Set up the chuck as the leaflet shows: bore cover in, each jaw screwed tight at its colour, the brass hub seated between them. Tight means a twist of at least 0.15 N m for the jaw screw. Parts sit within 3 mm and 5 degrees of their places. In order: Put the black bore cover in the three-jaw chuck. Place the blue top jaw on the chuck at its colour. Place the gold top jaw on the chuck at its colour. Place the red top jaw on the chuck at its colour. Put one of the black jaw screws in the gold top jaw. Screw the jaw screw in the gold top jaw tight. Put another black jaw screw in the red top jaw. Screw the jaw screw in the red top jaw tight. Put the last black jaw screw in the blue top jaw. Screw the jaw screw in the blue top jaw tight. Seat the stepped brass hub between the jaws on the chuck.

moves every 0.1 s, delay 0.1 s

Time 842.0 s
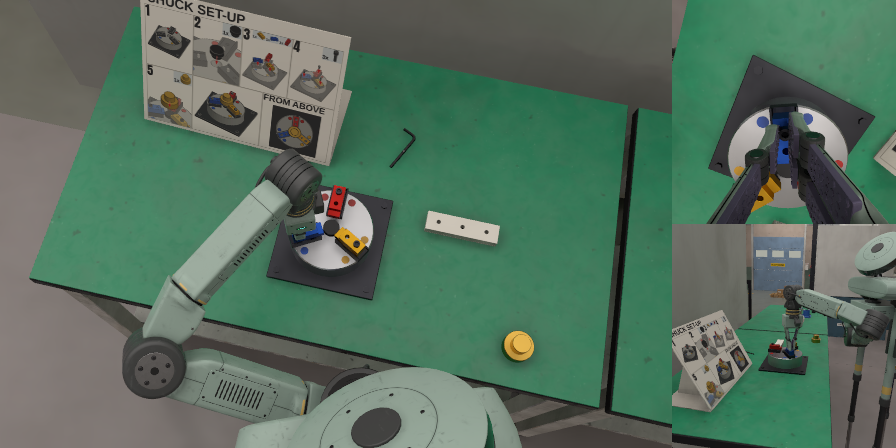C570 R489823363500600500489500599008e435784293

R499500500500559500500e499504502
R500500500500559500500e501497498
R500500500500559500500e500500499
R500500501500561500500e500500500
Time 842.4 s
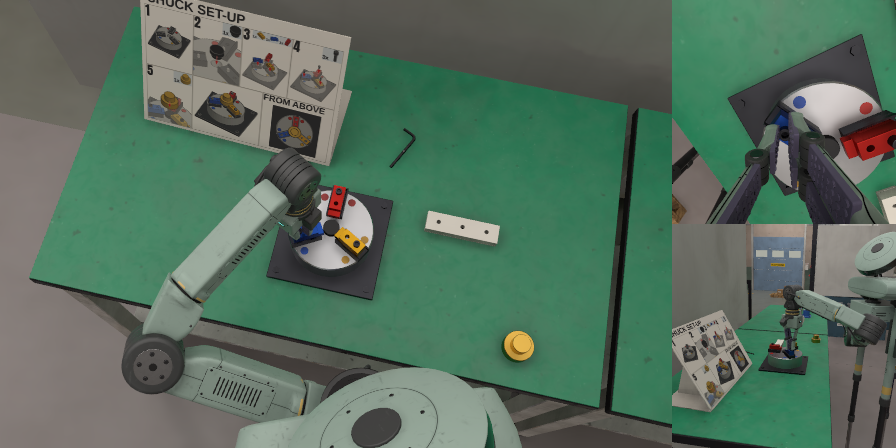C570 R488823363500600500570500571008e434788296

R500500501500560500500e500498499
R500500501500560500500e499501500
R500500501500561500500e499504502
R500500501500561500500e500500500
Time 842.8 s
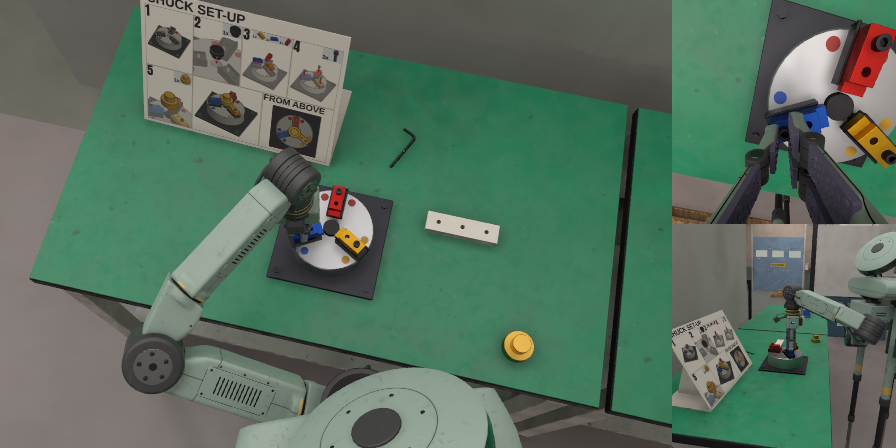C570 R488824363500600500600500490008e434788296

R500500501500559500500e500499500
R500500501500560500500e499503502
R501500501500561500500e500501501
R501500501500560500500e501498500
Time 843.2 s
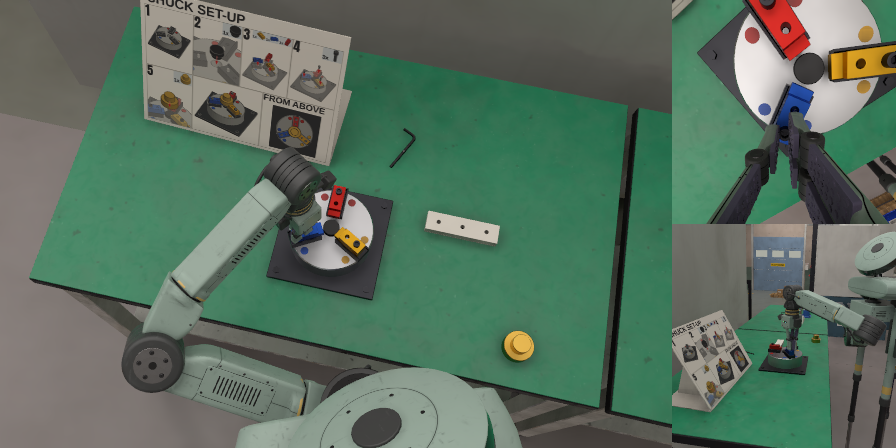C570 R489824363500600500556500417008e434789297

R501500501500560500500e500501501
R501500501500561500500e500501502
R501500500500561500500e501498500
R501500500500560500500e501495497
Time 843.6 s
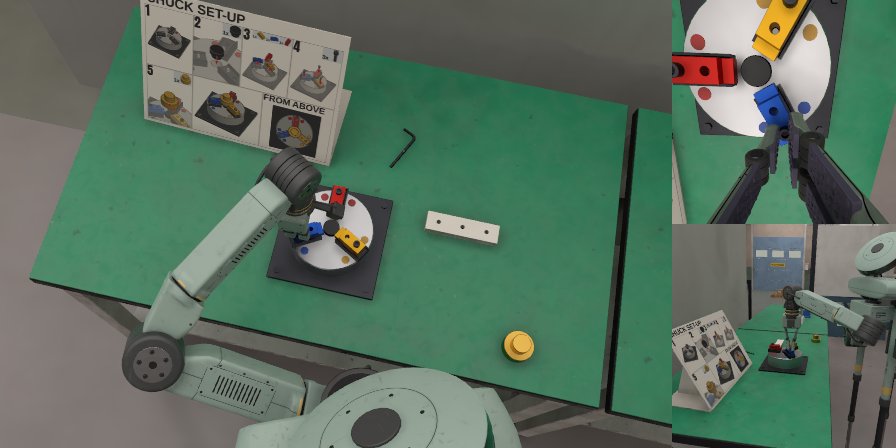C570 R489824363500600500470500405008e434789297

R501500500500560500500e500499499
R501500500500561500500e500500500
R501500500500561500500e500498499
R501500500500556500514e499503502
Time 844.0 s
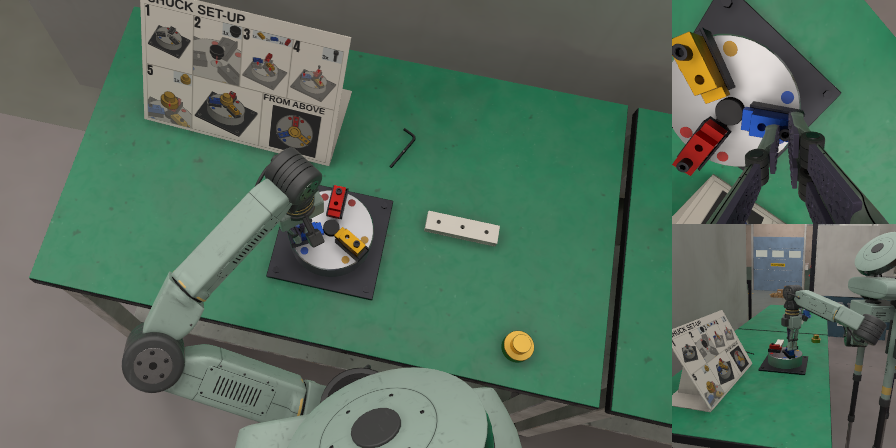C570 R489824363500600500407500463008e434788296

R500500500500536500513
R500500500500514500500
hold
hold
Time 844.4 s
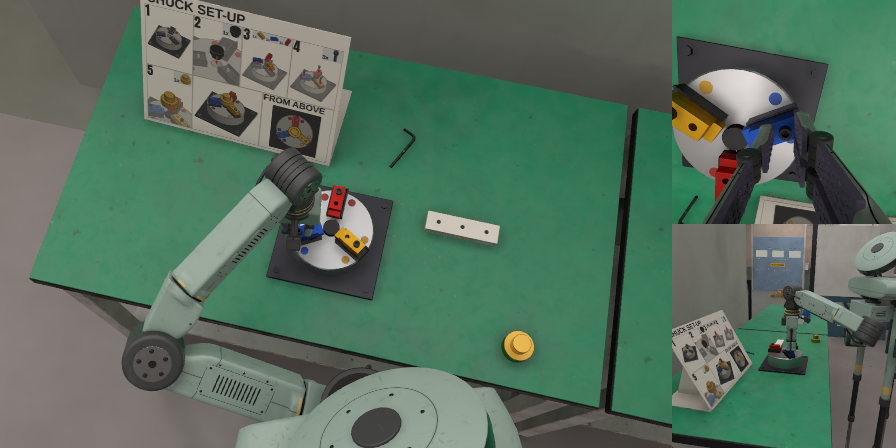C570 R489824363500600500400500506022e433790297

hold
R500500500500495500500
R500500500500475500500
R500500501500453500500e507475486
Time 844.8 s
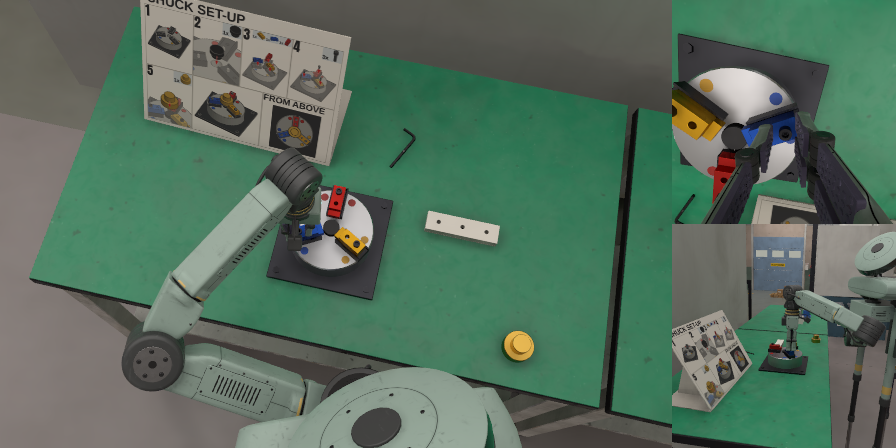C570 R489824363500600500400500498022e433790297

R500500501500443500500
R500500500500440500500e506481489
R500500500500439499500e501496497
R499500500500440499500e500500499
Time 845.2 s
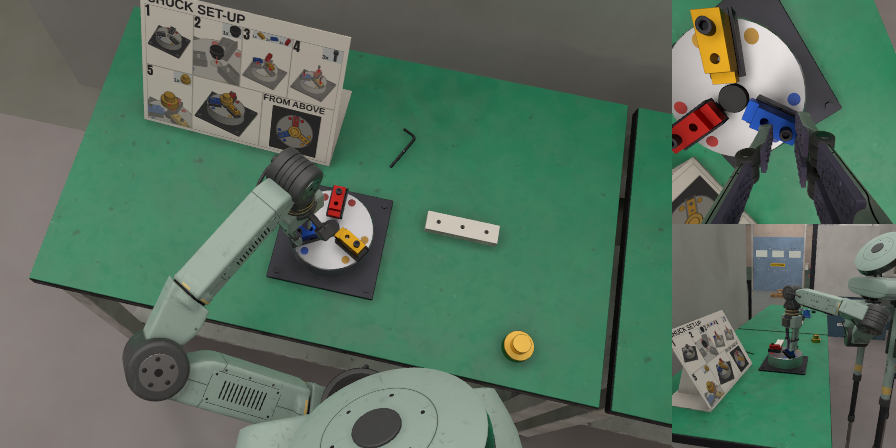C570 R489824363500600500434500425022e437780292

R499500501500440500500e500500499
R499499500500440500500e500501500
R499500500500439500500e499503501
R499500500500439500500e500499499
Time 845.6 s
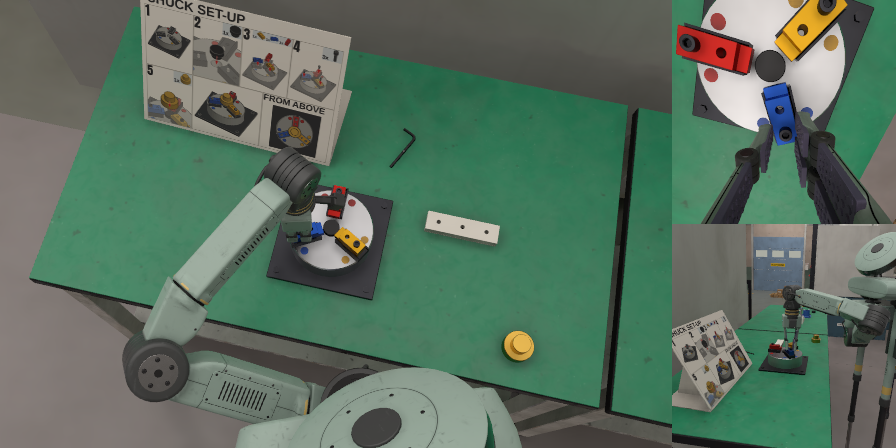C570 R489824363500600500518500402022e437780292

R500500500500441500500e500499499
R500500499500440500500e500500500
R500500499500440500500e499502500
R499500499500439500500e501498499
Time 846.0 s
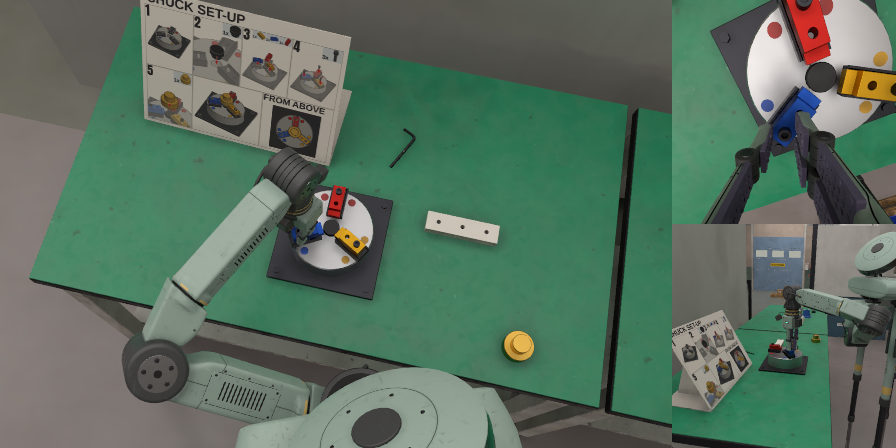C570 R489824363500600500587500451022e436780291

R500500499500440500500e502496498
R500500499500440500500e501498499
R500500500500441500500e499503502
R500500500500441500500e500501501
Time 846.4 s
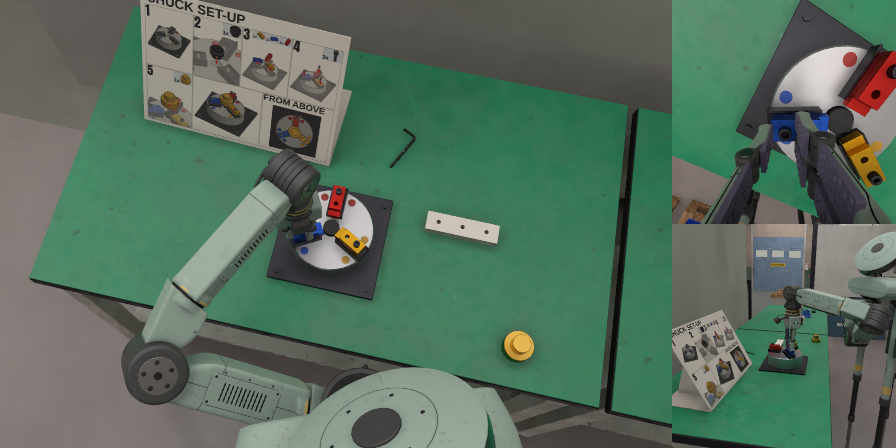C570 R488824363500600500593500538022e437779291

R501500500500440500500e501499500
R501500499500439500500e500500500
R501500500500439500500e500501501
R500500500499439500500e503494498
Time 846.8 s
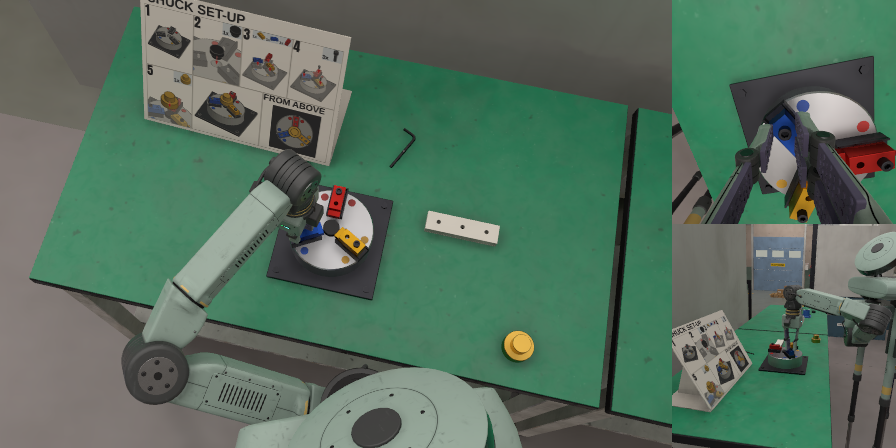C570 R489824363500600500529500596022e436780291

R500500500499440500500e503494498
R501500500500443500478e499502501
R501500500500465500500e496507503
R500500500500486500500
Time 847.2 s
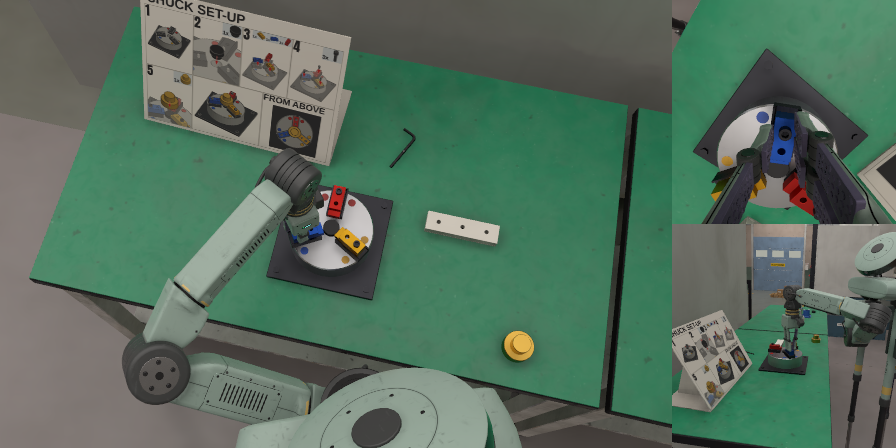C570 R489824363500600500449500586017e437779291

hold
hold
hold
hold
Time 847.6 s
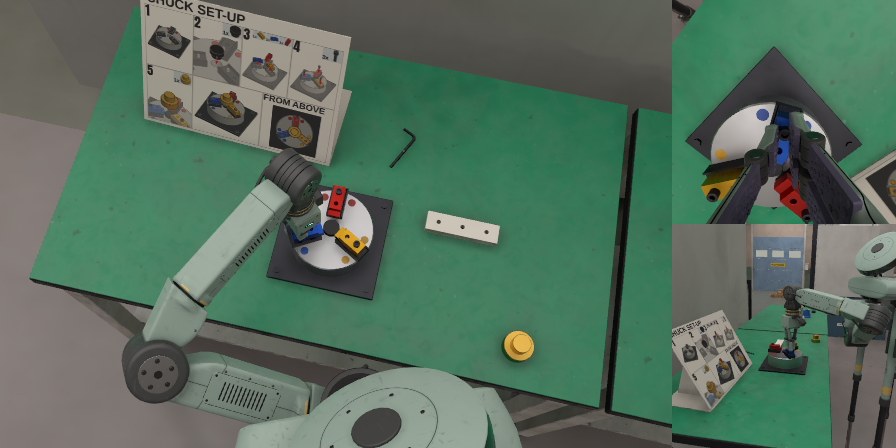C570 R489824363500600500445500584009e437779291

hold
hold
hold
R500500500500524500500
R500500500500547500500
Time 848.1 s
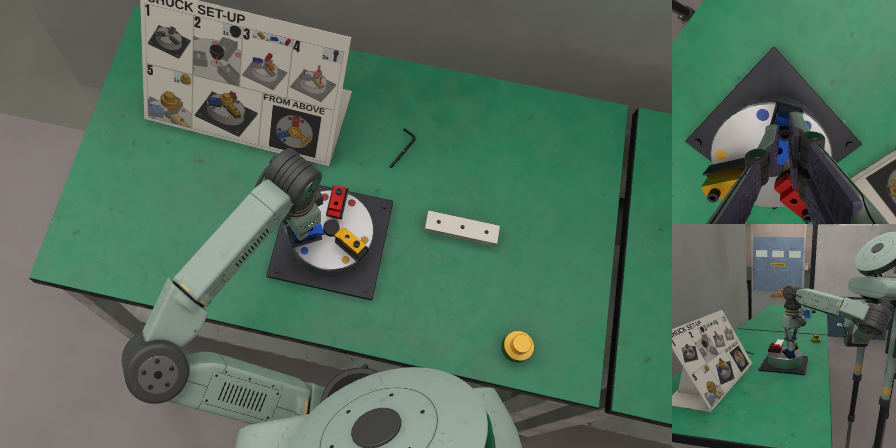C570 R489824363500600500449500586008e437779291

R500500500500556499500
R500500500500557499500e495517509
R500500500500558500500e499504502
R500500500500557500500e500500500
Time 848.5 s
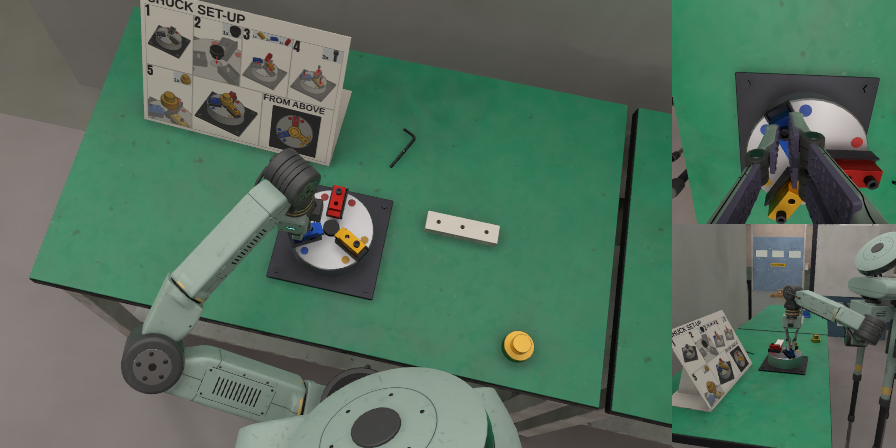C570 R489824363500600500529500596008e434788296

R500500500500556500500e500502501
R500500501500557500500e500498499
R500500501500557500500e501497499
R500500501500558500500e500501501
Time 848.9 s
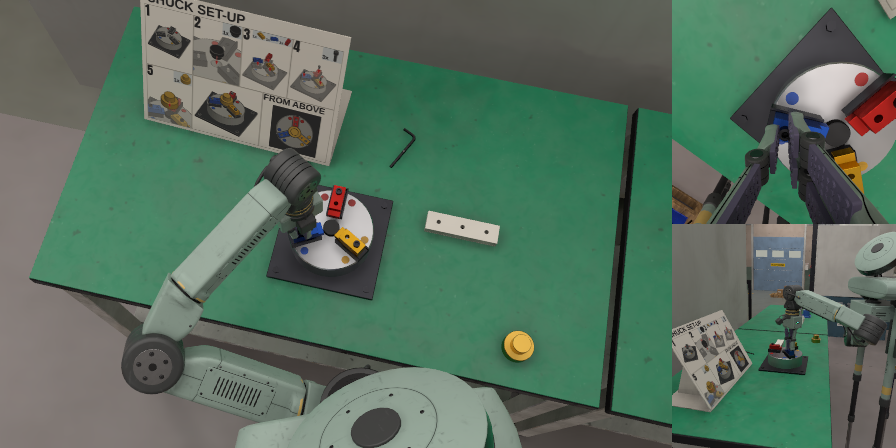C570 R488824363500600500591500542008e434788296

R500500501500557500500e500500500
R500500501500557500500e501497499
R500500501500558500500e499503502
R500500501500557500500e500502502
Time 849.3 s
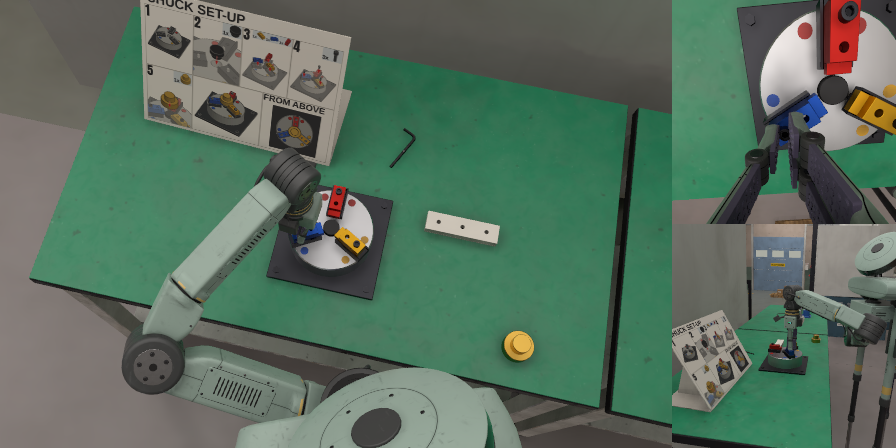C570 R488824363500600500592500461008e434788296

R501500501500559500500e500500501
R501500501500557500500e500501502
R501500501500558500500e500499500
R501499501500557500500e501497499
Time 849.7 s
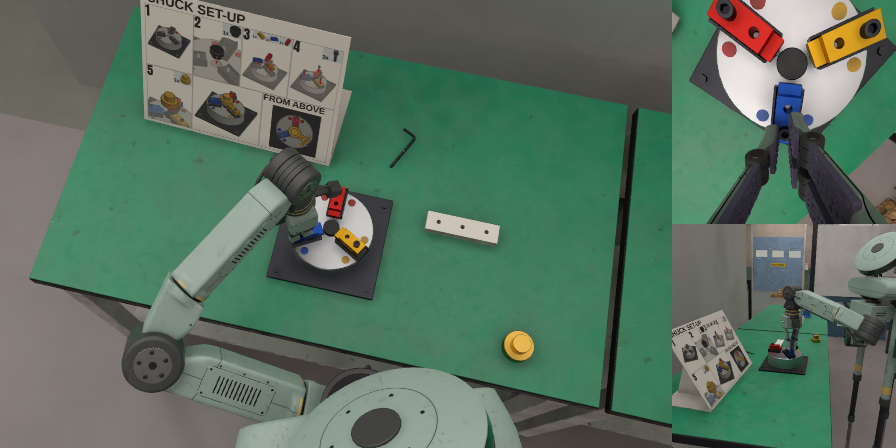C570 R489824363500600500531500405008e434789297

R501499500500558500500e500500500
R501499500500557500500e500500500
R501499500500558500500e500501501
R501499500500557500500e499503502
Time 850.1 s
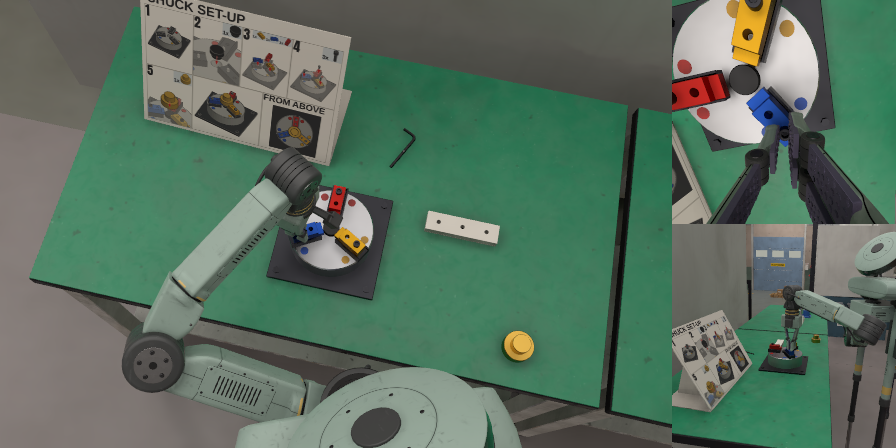C570 R489824363500600500449500414008e434788296

R501499500500557500500e500500501
R501499500500557500500e500497498
R500500500500559500500e500502501
R500500501500560500500e500501501
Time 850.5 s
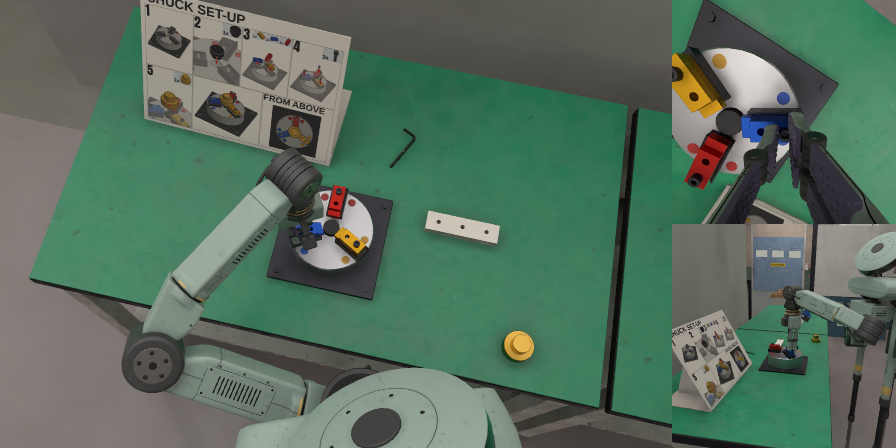C570 R489824363500600500402500480011e434788296

R500500501500559499500e498509505
R501500501500554499500
R500500500500535500500
hold
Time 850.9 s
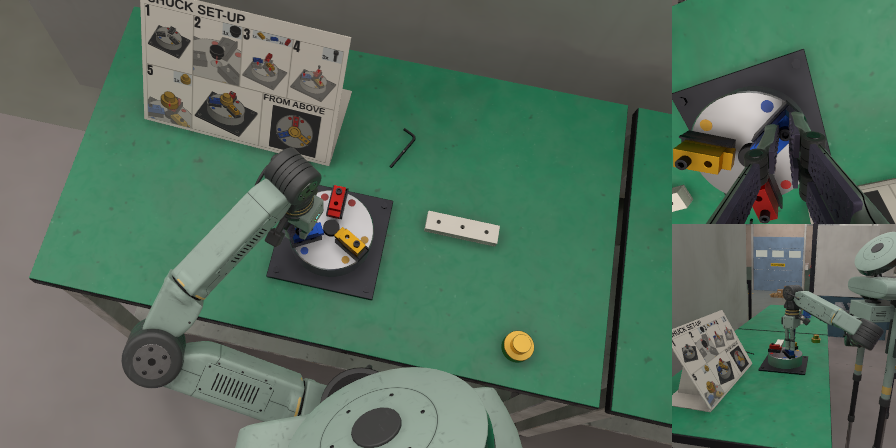C570 R489824363500600500417500556010e433793299

hold
hold
R501500501500501500515
hold
hold
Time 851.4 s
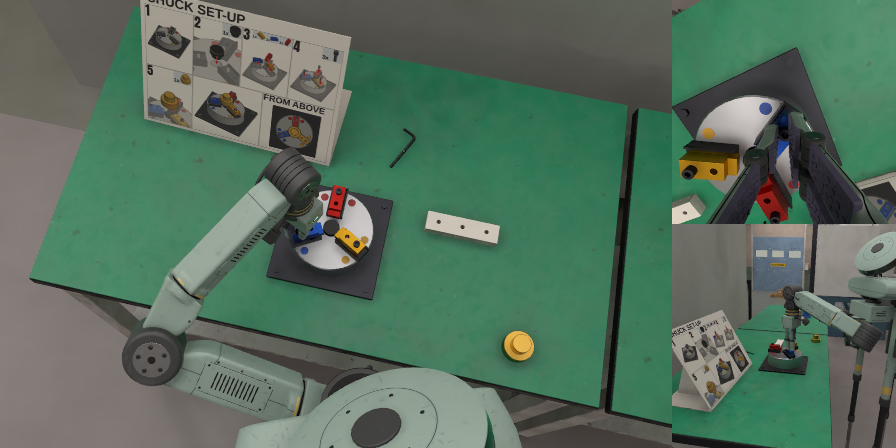C570 R489824363500600499420500560010e433795300

hold
hold
hold
R500496500
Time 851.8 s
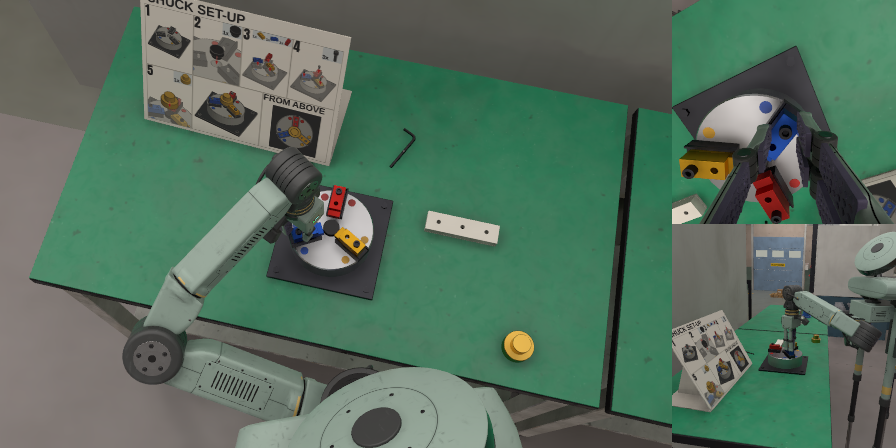C570 R489824363500600499421500561025e433795300

R500489500
R508487496
R522490488500500500505e505487502
R537495482500500500506e508483505
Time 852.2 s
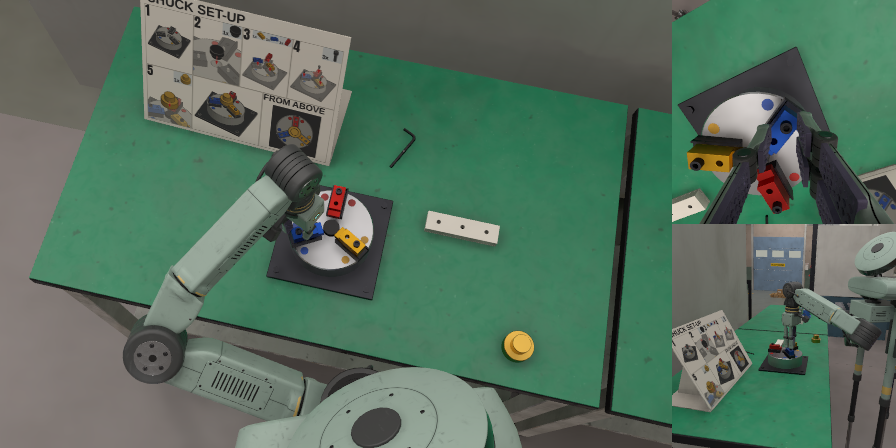C570 R490820362500600500421500561025e434793301

R548498477e511481510
R554499474500500500504e514479515
R555500473e516478517
R557501473500499499504e519486529
